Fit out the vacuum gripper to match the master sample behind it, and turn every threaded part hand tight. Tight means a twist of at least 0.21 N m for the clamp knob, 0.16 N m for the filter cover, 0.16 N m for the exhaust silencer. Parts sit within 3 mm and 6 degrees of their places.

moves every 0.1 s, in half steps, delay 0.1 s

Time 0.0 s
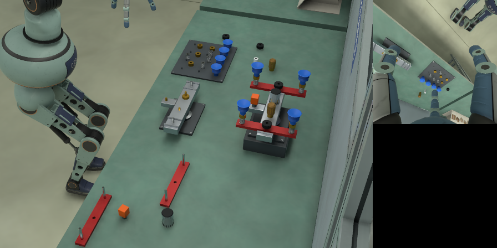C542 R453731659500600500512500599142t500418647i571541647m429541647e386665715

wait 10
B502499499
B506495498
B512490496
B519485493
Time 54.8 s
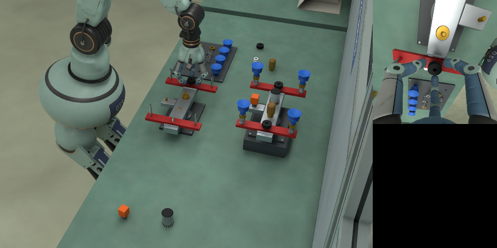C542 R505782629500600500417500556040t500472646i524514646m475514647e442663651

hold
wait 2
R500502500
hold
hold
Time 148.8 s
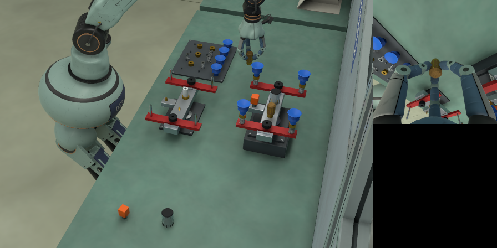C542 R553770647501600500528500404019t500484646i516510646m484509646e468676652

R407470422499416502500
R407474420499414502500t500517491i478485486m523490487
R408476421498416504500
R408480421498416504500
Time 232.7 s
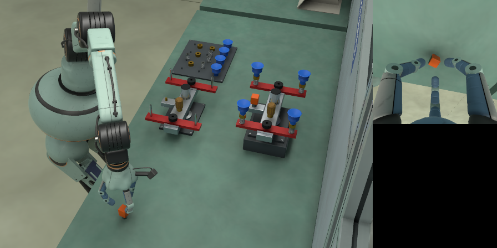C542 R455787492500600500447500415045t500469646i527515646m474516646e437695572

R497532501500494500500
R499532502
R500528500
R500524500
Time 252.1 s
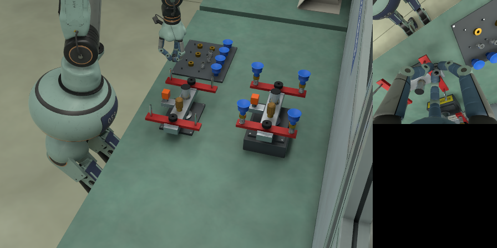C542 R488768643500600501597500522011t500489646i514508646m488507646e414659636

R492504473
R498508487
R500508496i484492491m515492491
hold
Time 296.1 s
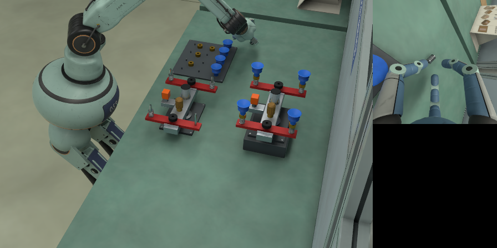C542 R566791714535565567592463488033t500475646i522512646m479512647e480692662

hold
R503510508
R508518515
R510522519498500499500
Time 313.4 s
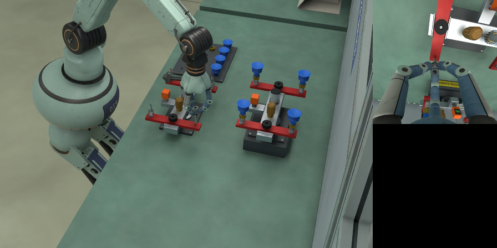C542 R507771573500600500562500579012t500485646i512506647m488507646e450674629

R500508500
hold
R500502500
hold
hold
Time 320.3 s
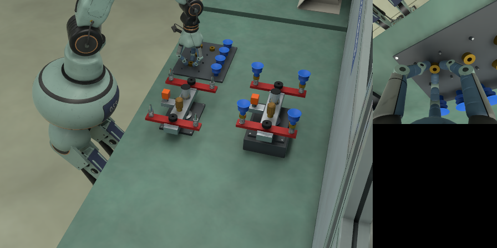C542 R505800682500600500596500528020t500482646i516509647m484510647e453670662

R500502500t500499500i496497500m500499500
Rt500503499i496498498m504497498
R500496500t500508496i490495494m510494494
R499490497t500512495i487493492m515492492
R497478489t500509496i490495494m512494493
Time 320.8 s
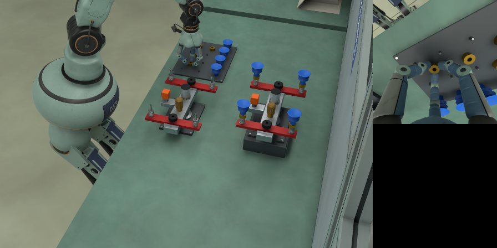C542 R505799682500600500596500528016t500483646i513507646m485508646e453670662

R490468477m512494494
R483456459
R479446441
R471440431500498500500i489495494m512492493
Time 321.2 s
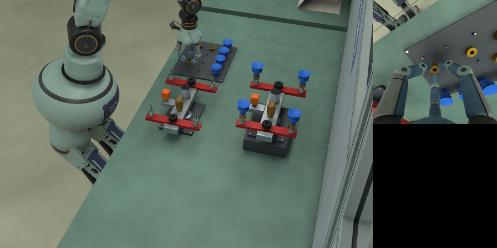C542 R502791675500600500596500528015t500484646i513507646m486509646e443665657

R467440424t500509495i487494493m514491492
R467442420t500511494i486493492m515491491
R467444420497498501500i485493492m516491491
R466446414t500511495
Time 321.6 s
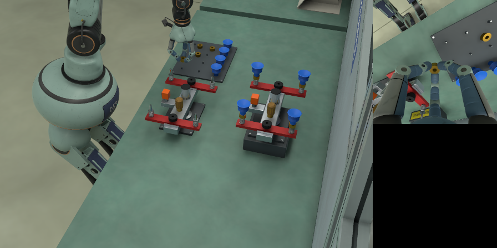C542 R495778658500600501596499529015t500484645i513507646m486508646e426660653

R465450416499498502500m516490491
R470460423
R475474435497498501500
R483490455
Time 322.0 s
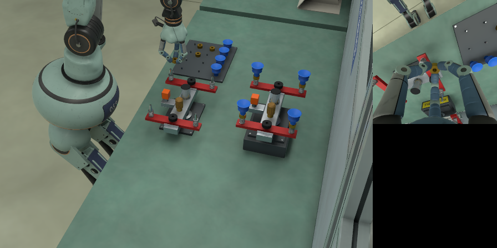C542 R489768640500600501595499530015t500484646i513507646m486508646e416659655

R489504474
R495508488
R499508497
Ri485494493
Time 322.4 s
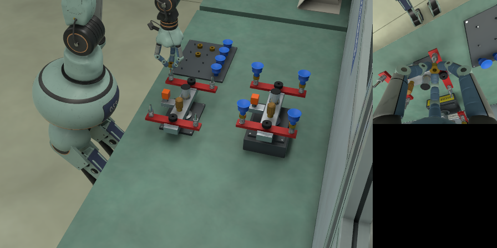C542 R486769635500600500595500531015t500484646i513507646m486508646e416659656

R500502500
hold
hold
R499506502
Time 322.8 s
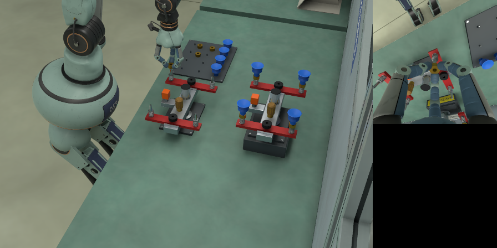C542 R486769635500600500595500531015t500485646i513507646m486508646e416659656

R499510502
R499510502
R500508500
R500510500
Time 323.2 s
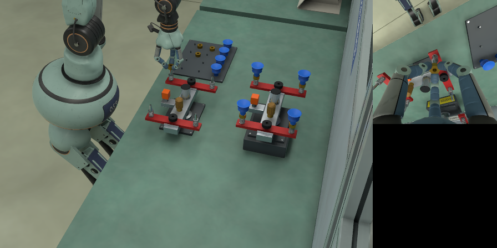C542 R486771635500600500595500531015t500485646i513507646m486508646e417659655

R500510500i485495492m517490490
R500506500
hold
R500502500
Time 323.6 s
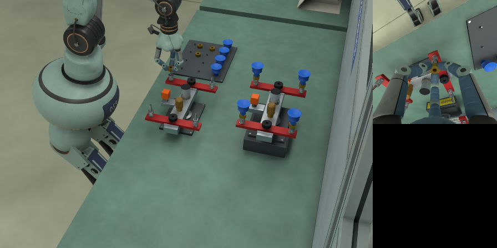C542 R486773635500600500595500531015t500485646i513508646m486508646e418659655

hold
hold
hold
R500508500
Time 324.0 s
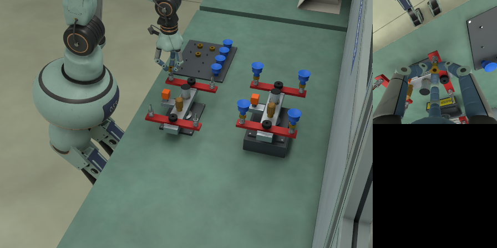C542 R486773635500600500595500531015t500485646i513508646m485508646e418659655

R500518500
R500520500
R500518500
R500512500
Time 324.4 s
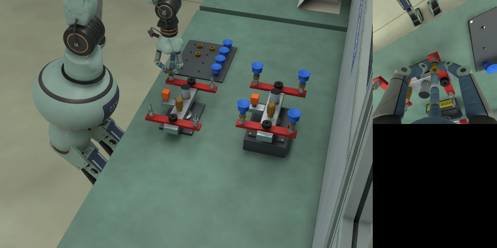C542 R486777635500600500595500531015t500485646i513508646m485508646e421660654

hold
hold
R500500500
hold
hold
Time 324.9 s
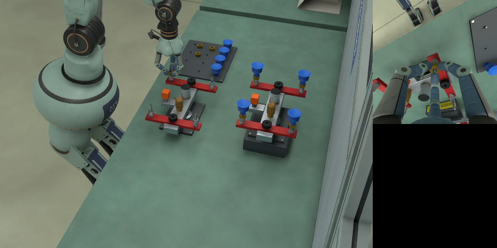C542 R486778635500600500595500531015t500485646i513508646m485508646e421660654

Rt500505498i492497497m509495496
R500496500t500501500i499500500m501500500
R500490500t500498500i502501500m498501500
R501482503t500496500i503502500m497502500
R506476514t500491499i508505499m493504499
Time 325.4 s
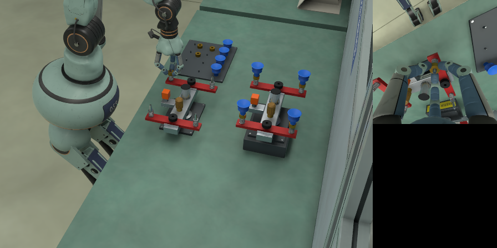C542 R486776636500600500595500531019t500483646i514509647m484509647e420659655

R513478532t500491500i509505500
R524492558t500494501i507503500
R535506579t500498501
R541516589i501500500
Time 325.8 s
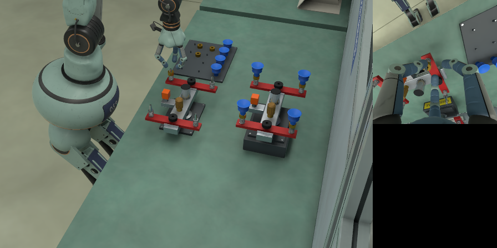C542 R489773643500600499595500531035t500474646i522513646m478513646e419659654

R543522595
R542526596
R542528596
R541530594
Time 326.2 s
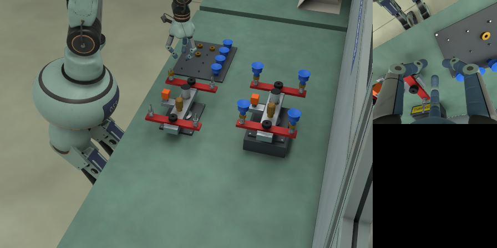C542 R499778666500600499595501531036t500474647i523513646m477513646e433662655

R540532591
R540534591
R540536588
R533534576
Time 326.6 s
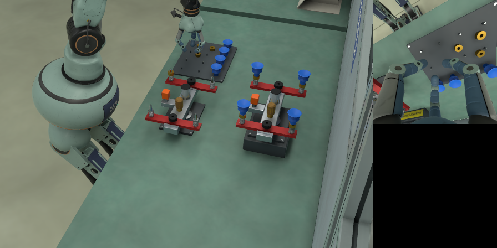C542 R507785686500600499595501531036t500474647i523513646m477513646e448667662

R526532559
R516526538
R509522521
R504514509
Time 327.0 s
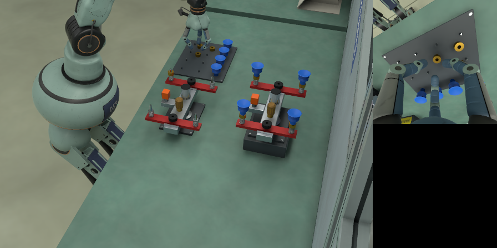C542 R512791698500600499595501531036t500474647i523513646m477513646e455671668

R501506503
R500502500
hold
hold
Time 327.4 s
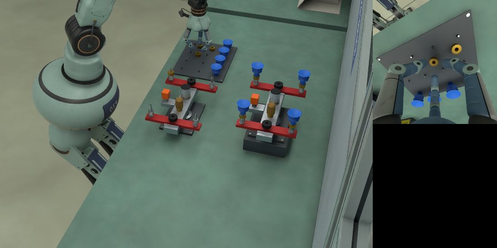C542 R513792698500600500595500531036t500474647i523513646m477513646e455672668

R499510497
R498518495
R498520495
R497520496
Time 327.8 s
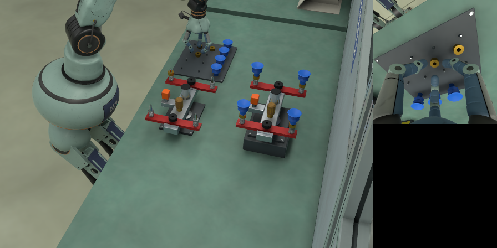C542 R512795698500600500595500531036t500474647i523513646m477513646e456672668

R498522499
R498520499
R498514499
R500508500
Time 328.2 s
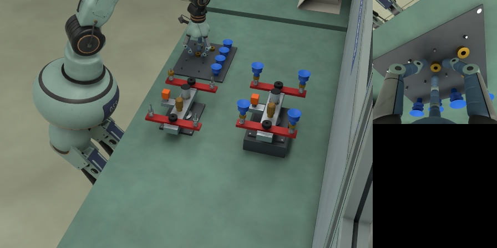C542 R512800697500600500595500531036t500474647i523513646m477513646e459674669

hold
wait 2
Rt500505500i496498500m503498500
R501502503
Rt500505500
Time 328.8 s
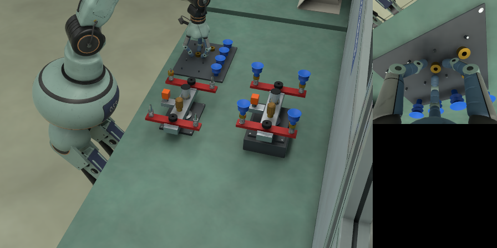C542 R512800697500600500595500531033t500476647i521512646m478513646e459674669

Rt500505500i496498500m503498500
Rt500505500i496498500m503498500
Rt500505500i496498500m503498500
Rt500505500i496498500m504498500
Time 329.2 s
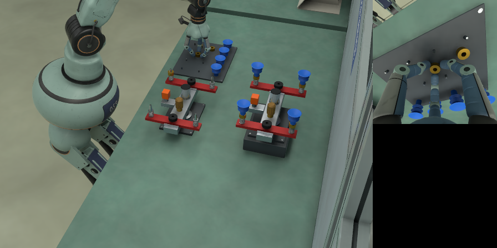C542 R512800698500600500595500531024t500482647i518510646m481511646e459674669

R500502500t500505500i496498500
Rt500501500i500499500m504498500
Rt500503498i496497498m503498498
R500498500t500508496i489493494m510494495
R501490498t500513493i484491490m515491491
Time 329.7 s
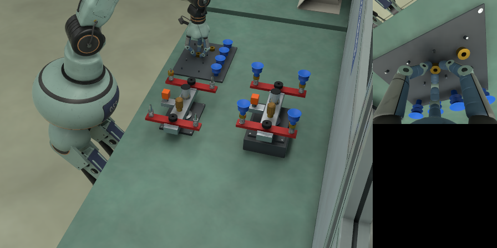C542 R512800698500600500595500531018t500485647i515509647m484509646e459674669

R502480488i484491490
R504472471i485491492
R506464449m516492491
R510456429
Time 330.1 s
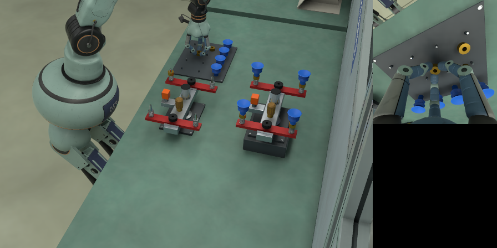C542 R513796695500600500595500531015t500486646i513508645m484508646e457673667

R510454415500502500500i486492492
R511454406
R513456405
R514458408
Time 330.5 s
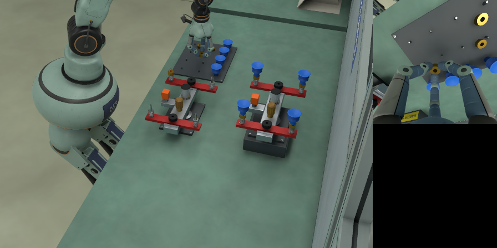C542 R516785674500600501595500530015t500487646i513508646m484508646e449668657

R512460407
R512460403
R512462404
R512462403
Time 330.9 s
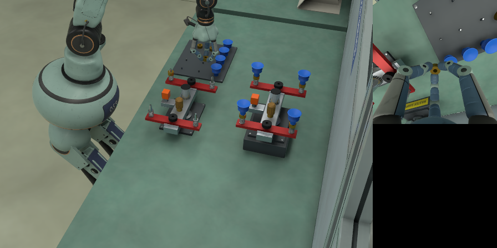C542 R519776653500600501595499530015t500487646i513508646m484508646e445666652

R512466403
R513470405
R512476412
R510484429
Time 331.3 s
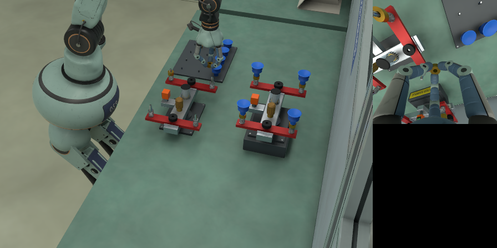C542 R521769634500600501595500530015t500487646i513508646m484508646e445667649

R507496452
R503506472
R502510488
R502508496
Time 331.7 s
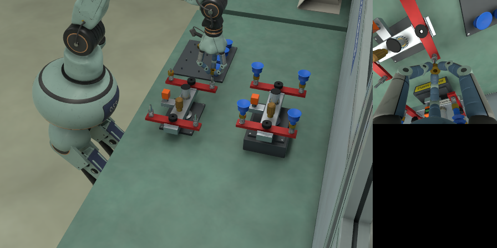C542 R523768623500600500595500530015t500487646i513508646m484508646e448668646

hold
R499502502
hold
hold
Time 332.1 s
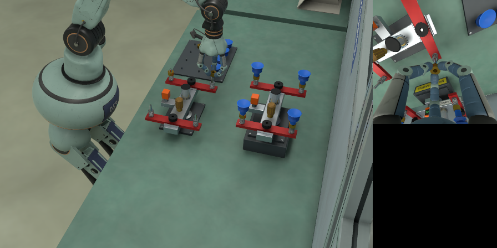C542 R523769622500600500595500530015t500487646i513508646m484508646e448668646

hold
R499504502
R496508503
R496510503
R499510502
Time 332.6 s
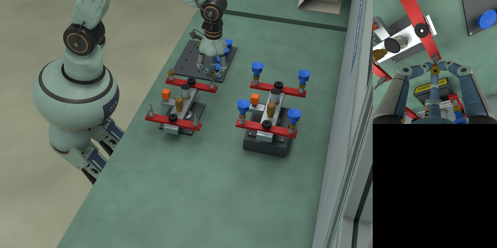C542 R523770623500600500595500530015t500487646i513508646m484508646e448668646

R500510500
R500510500
hold
R500504500
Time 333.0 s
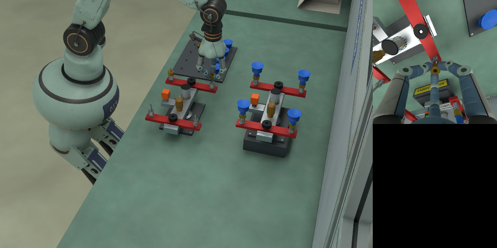C542 R523773623500600500595500530015t500487646i513508646m484508646e449669646

R500502500
hold
hold
R500508500
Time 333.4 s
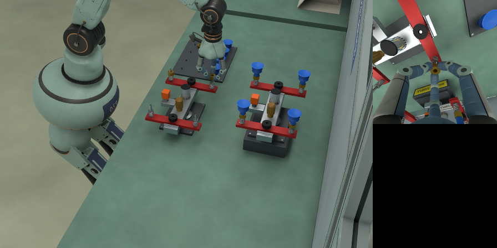C542 R523773623500600500595500530015t500487646i513508646m484508646e449669646

R500518500
R500522500
R500518500
R500510500t499511495m517492491
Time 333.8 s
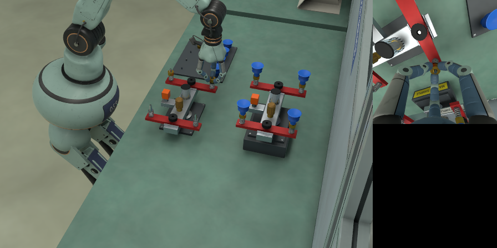C542 R523777623500600500595500530015t500487646i513508646m484508646e451670645

R500504500
R500502500
hold
hold
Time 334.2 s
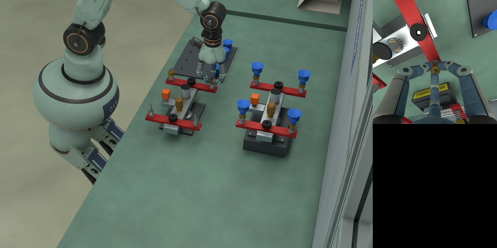C542 R523778623500600500595500530015t500487646i513508646m484509646e451670645

Rt499508496i490494494m513494493
R500496500t500503499i496498498m505498498
R500490500t500499500i501501500m499500500
R499482502t500497500i502502500m497501500
R499468511t500495500i504502500m496502500
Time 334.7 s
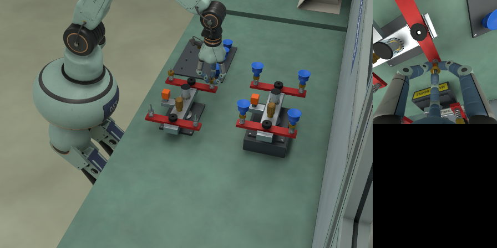C542 R523776623500600500595500530018t500485647i515509646m483509646e450669645

R499458524500502500500t500488500i508505500m492505500
R496468555t500490500i507504500
R494486585500502500500t500494500m498502500
R491504608
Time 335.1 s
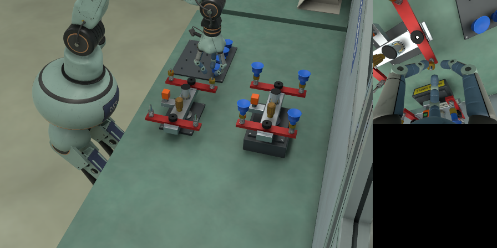C542 R522769632500600500596500529036t500474646i521513646m476513646e445667649

R490516619502502501500
R491524621502504501500
R492528624502504501500
R492532624502504501500
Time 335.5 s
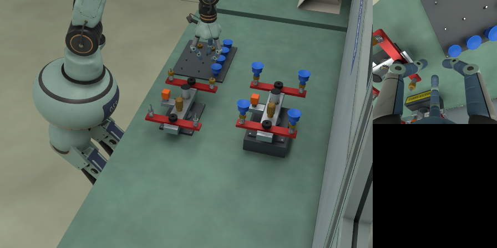C542 R519773658500600499596500527036t500474646i522513646m477513646e445666655

R492536624503504499500
R492538622503504499500
R492538622
R492542620502502501500
